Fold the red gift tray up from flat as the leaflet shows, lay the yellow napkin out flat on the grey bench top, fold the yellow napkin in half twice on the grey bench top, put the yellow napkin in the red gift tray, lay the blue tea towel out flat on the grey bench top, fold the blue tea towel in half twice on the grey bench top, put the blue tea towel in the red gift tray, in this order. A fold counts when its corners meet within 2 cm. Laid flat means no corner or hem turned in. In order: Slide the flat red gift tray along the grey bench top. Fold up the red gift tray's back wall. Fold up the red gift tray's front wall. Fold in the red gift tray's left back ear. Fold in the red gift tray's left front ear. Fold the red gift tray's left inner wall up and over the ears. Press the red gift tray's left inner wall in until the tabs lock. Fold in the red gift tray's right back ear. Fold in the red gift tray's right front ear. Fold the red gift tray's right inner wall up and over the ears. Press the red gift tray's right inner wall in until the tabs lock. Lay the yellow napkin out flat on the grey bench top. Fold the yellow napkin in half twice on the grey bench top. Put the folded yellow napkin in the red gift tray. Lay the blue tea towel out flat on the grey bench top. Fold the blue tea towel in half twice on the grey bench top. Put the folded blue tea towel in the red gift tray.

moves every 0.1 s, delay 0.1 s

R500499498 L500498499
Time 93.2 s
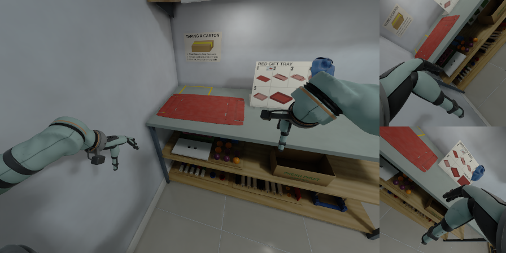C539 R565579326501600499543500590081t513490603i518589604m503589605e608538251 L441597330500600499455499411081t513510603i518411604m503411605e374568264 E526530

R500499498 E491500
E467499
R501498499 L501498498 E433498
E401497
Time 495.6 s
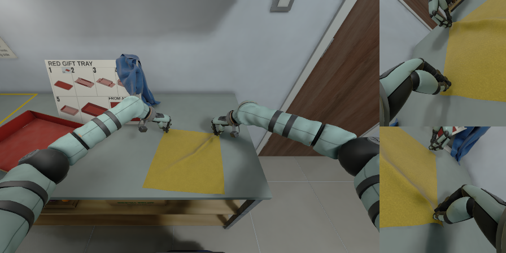C547 R534629355500600502425499566000t514531605i518540605m507541607e599569286 L476628359501600501412501453000t511458603i518460605m504459605e416581288 E500536

hold
Lt502499500i500503499m500501500
Lt502502501i500501500m501500500
Lt501504501i499499500m500499500
Lt502503501
L505499502499498502500t501506502i500497501m500496501
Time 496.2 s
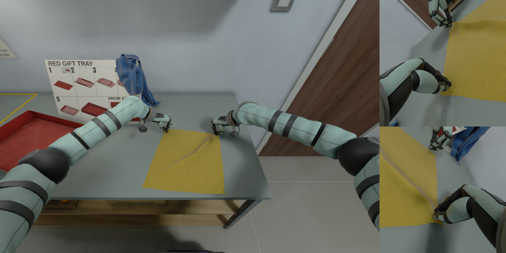C547 R534629355500600502425499566000t514531605i518540605m507541607e599569286 L476628359501600501412501453000t511459603i518459605m503459605e416581288 E500536

L513499508498496505500t502515502i501487502m500487501
L512499507498496505500t502520501i500480500m499477502
L505498502t502525501i501480500m500482501
L500500499i499488498m500488499
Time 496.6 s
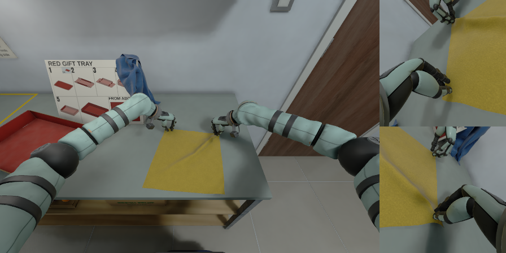C547 R534629355500600502425499566000t514531605i518540605m507541607e599569286 L480628362496600498414495449021t513476605i518444607m503441607e421578291 E500536

L499503498i500492499
L500505498i499497499
L500505499
L500504499
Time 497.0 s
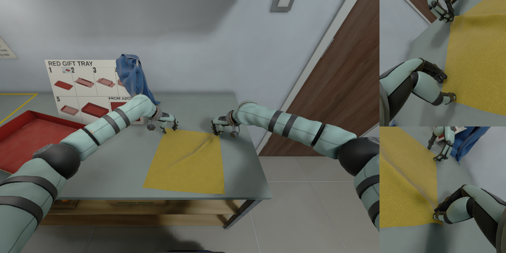C547 R534629355500600502425499566000t514531605i518540605m507541607e599569286 L480631362496600498414495449036t513485604i518437605m503436605e422580291 E500536

L500503499
L499503499
Li500498501
Lm501498501
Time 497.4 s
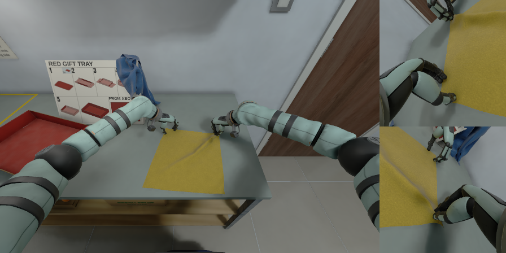C547 R534629356500600502425499566000t514531605i518540605m507541607e599569287 L480631363496600498414496449036t513485604i518437605m503437605e423580291 E500536

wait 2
Li500497501
L499502498m500498501
hold
L499502499i500496500
Lm499499500
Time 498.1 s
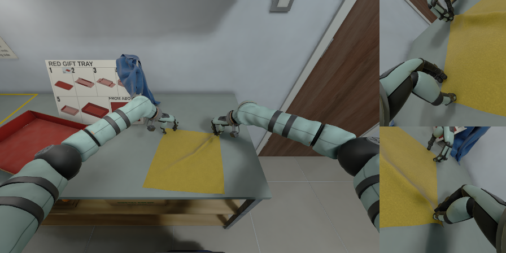C547 R534629356500600502425499566000t514531605i518540605m507541607e599569287 L480631362496600498414496449037t513485604i518436605m504436605e423580291 E500536

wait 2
L500502498500500500500
L499502498501500499500
L499502498501500498500
L499502499
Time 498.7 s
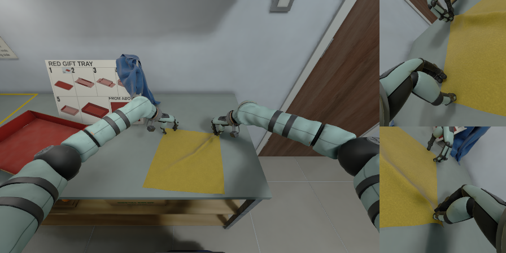C547 R534629355500600502425499566000t514531605i518540605m507541607e599569286 L480631362498600500414498449037t513485604i518436605m503436605e422581290 E500536

L499502499
hold
Lm501499501
Lt499501500
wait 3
L500503498500500500500t500496500i500503500m500503500
Lt500495500i500505500m500505500
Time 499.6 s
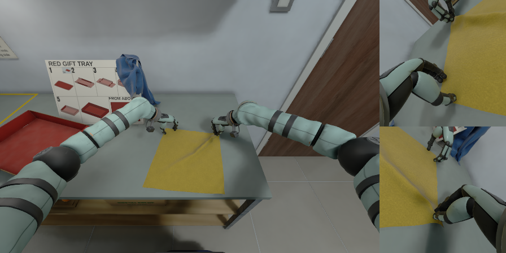C547 R534629355500600502425499566000t514531605i518540605m507541607e599569287 L480631362499600500414499449037t513486604i518435605m504436605e421581290 E500536

L499502498500500500500
Li500505500m500505500
L499503499t500495500i500505500m500505500
Li500505500m500505500
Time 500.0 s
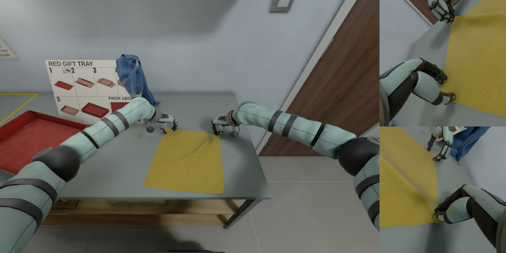C547 R534629356500600502425499566000t514531605i518540605m507541607e599569287 L480631362499600500414500449031t512483605i518440605m504441605e421581290 E500536

L499502499t500495500i500505500m500505500
Lt501495500i500506500m500505500
Lt500494500i500506500m500505500
Lt500494500i500506500m500505500
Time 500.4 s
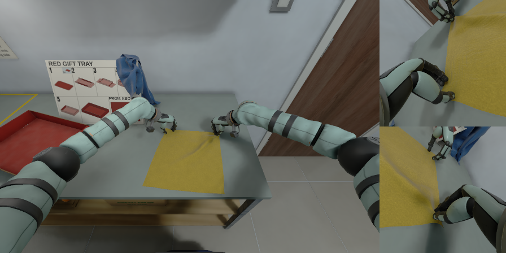C547 R534629356500600502425499566000t514531605i518540605m507541607e599569287 L480631362499600500414499449021t512480605i518446606m504447605e421581290 E500536

Lt500494500i500506500m500505500
Lt500493500i500506500m500505500
Lt500493500i500507500m500505500
Lt500493499i500508499m500505499
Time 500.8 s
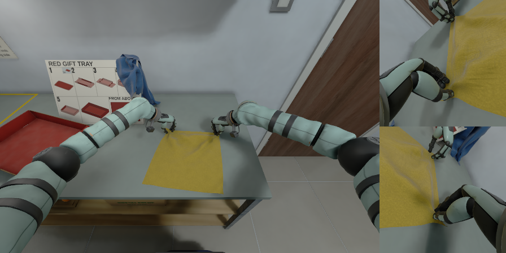C547 R534628356500600502425499566000t514531605i518540605m507541607e599569287 L480631362499600500414500449010t512475605i518451606m504453605e421581290 E500536

Lt500493499i500509498m500505499
Lt500493500i500503499m500505500
Lm500504500
Lt500494499m500504500
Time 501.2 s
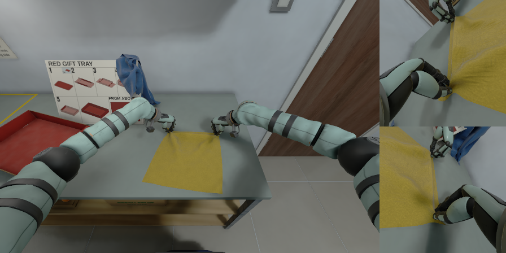C547 R534628355500600502425499566000t514531605i518540605m507541607e599569287 L480631362500600500414500449000t512468605i518456606m504459605e421581290 E500536

Lt500493499
Lt500492499
Lt500494500
Lt501494498i499505499m500502499
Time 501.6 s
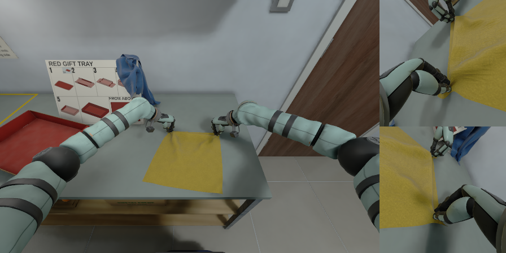C547 R534628356500600502425499566000t514531605i518540605m507541607e599569287 L480631362499600500414500449000t512465606i518455606m504461606e421581290 E500536

Lt501489496i499509497m500504498
Lt502484494i499512495m500506497
Lt502478491i498515494m501508496
Lt503478490
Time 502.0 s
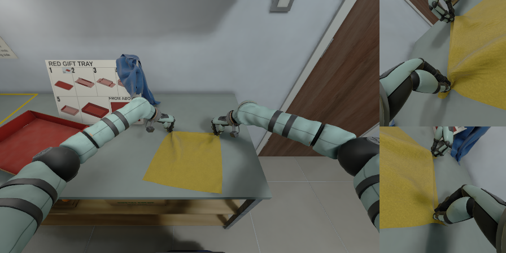C547 R534629356500600502425499566000t514531605i518540605m507541607e599569287 L480631362499600500414500449000t512461605i518459605m503463605e421581290 E500536

L500500498t503480491
L500498498
L501495498t503484492
L502492498
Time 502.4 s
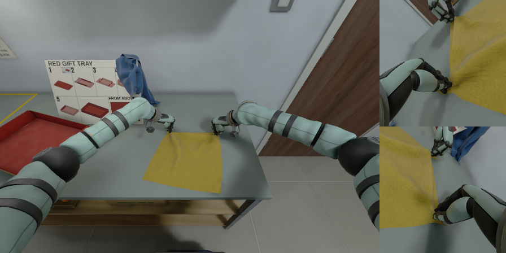C547 R534629355500600502425499566000t514531605i518540605m507541607e599569286 L480631362499600500414499449000t512456603i519462604m503465604e421581289 E500536

L502490498
L502491499m501503498
L501494499t503486493
hold
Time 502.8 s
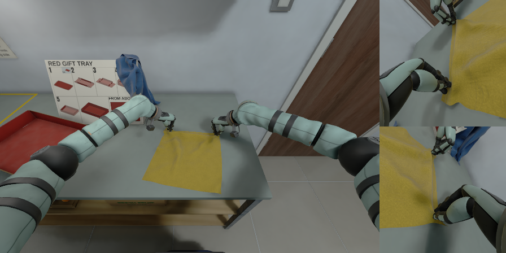C547 R534628355500600502425499566000t514531605i518540605m507541607e599569286 L481628362499600500414499449000t512455602i519462604m503466603e421580290 E500536

hold
hold
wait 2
Lt501508502i498497501m500492502
hold
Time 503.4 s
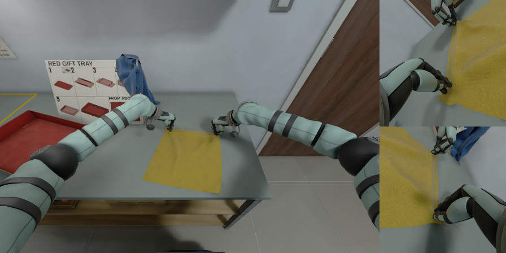C547 R534628355500600502425499566000t514531605i518540605m507541607e599569286 L481628362499600500414500449000t512455602i519462604m504466603e421580290 E500536

Lt503486493i497511494m501502498
Li498514494m500503500
hold
hold
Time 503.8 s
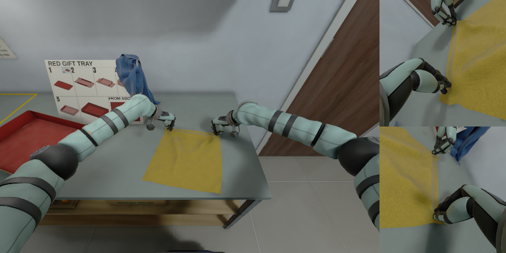C547 R534628355500600502425499566000t514531605i518540605m507541607e599569286 L481628362499600500414500449000t510456602i517460605m504468601e421580290 E500536

Li499513494
Lt502507502i501498501m499490504
hold
hold
Lt503485494i498514494m500502501
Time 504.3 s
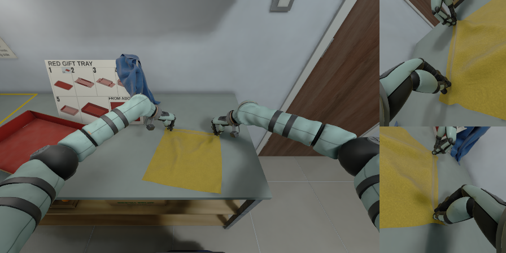C547 R534628355500600502425499566000t514531605i518540605m507541607e599569286 L481628362499600500414499449000t512456602i518459605m504467601e421580290 E500536

Lm500502501
hold
hold
Lt503483492i498513494
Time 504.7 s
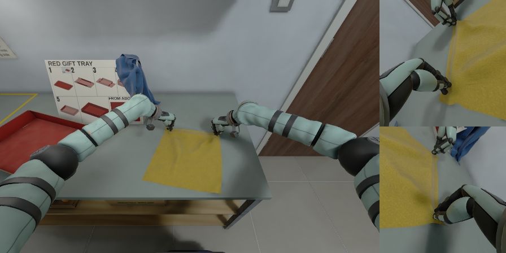C547 R534629355500600502425499566000t514531605i518540605m507541607e599569286 L481628362499600500414499449000t512457603i518461605m504468601e421580290 E500536

Lt501506501i500498501m499490504
hold
hold
Lt503484493i498514493m500501501
hold
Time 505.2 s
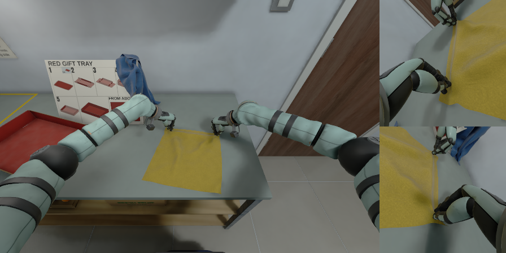C547 R534629355500600502425499566000t514531605i518540605m507541607e599569286 L481628362499600500414499449000t512457602i518459605m504467601e421580290 E500536

hold
hold
Lt504485493
Lt502508502i500498501m499490504
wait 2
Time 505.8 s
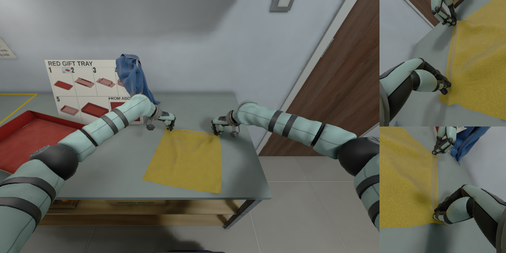C547 R534629355500600502425499566000t514531605i518540605m507541607e599569286 L481628362499600500414499449000t511456603i518459605m504468601e421580290 E500536

Lt504484493i498515493m500501501
hold
hold
hold
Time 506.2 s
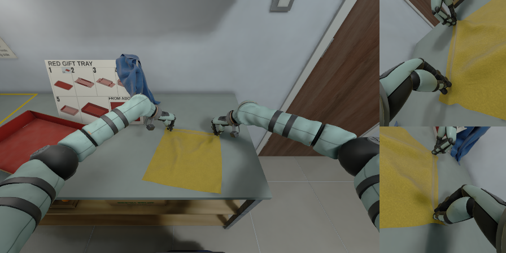C547 R534629355500600502425499566000t514531605i518540605m507541607e599569286 L481628362499600500414499449000t511454602i519461605m504468602e421580290 E500536

Lm500501500
Lt501508502i499498501m499491504
Lt501509502
Lt501508502
Lt501506502i499500500m499492504
Lt501503501i499502499
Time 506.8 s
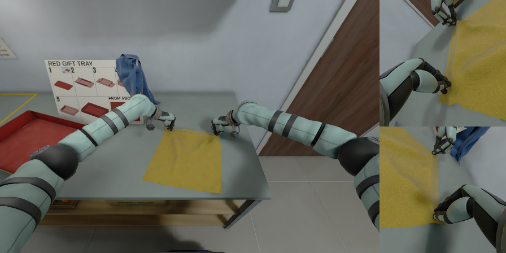C547 R534629355500600502425499566000t514531605i518540605m507541607e599569286 L481628362499600500414499449000t511456602i518459605m504467601e421580290 E500536

hold
Lt503484494i498515493m500501501
hold
R500498501 L500498500501500500500
R500497505502499500500 L500497503502499500500t502507502i500498501m499491504
R500497509504498500500 L500497506504499499500t502508502
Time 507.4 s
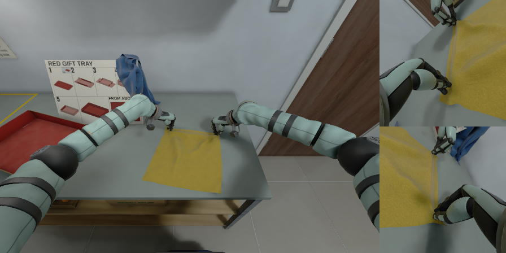C547 R534628356500600502425499566000t514531605i518540605m507541607e599569286 L481628362499600501414500449000t511455603i518460605m504468601e421580290 E500536

R501497514505498499500 L500496511505499499500
R501496517506497499500 L500496514506499500500
R500495518506497499500 L500495514507498500500t501504501i499502499
R500495518506497499500 L500493512507498500500t501503501i499503499m500493504
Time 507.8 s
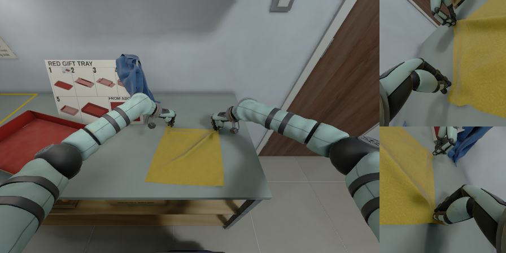C547 R534627364501599510422494562000t514531605i518540605m507541607e594570288 L481627369500599510415505448000t512456602i518459605m504466601e423580291 E500536

R499495518507497499500 L499491509507499500500t501501500i499504498m500494503
R500493514506498499500 L500489506506499500500t502500499i499505498
R500487507505499500500 L500486502505499500500
R500482501504499500500 L501483499503500500500t502496498i499507497m500495503
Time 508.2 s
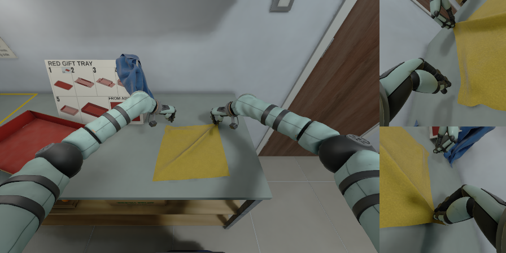C547 R534625371501598518420491559000t514531605i518540605m507540607e591571289 L481624373500598518416510447000t512456602i518459605m504467600e424579291 E500536

R500480497504500500500 L501482497503500500500t502490496i499510496m500497503
R500481496503500500500 L500482496t503489495i498511495m500497502
R499484496502500500500 L500486496502500500500t502493497i498507497m500496503
R499488496502500500500 L500491497t500509503i497496501m499492504
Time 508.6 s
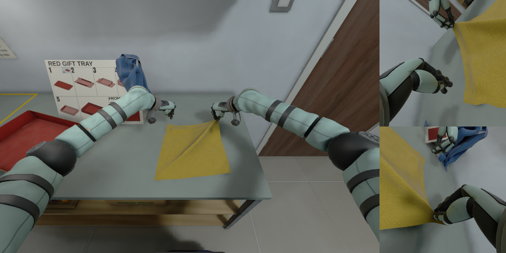C547 R534618371501597523419488558000t514531605i518540605m507540607e594568289 L481617372500598522416511447000t513454601i521463604m504466601e420577291 E500536

Lt500508503
L500497498i499498501m499493504
Lt502494498i498508497m500496503
Lt502495498i499507497
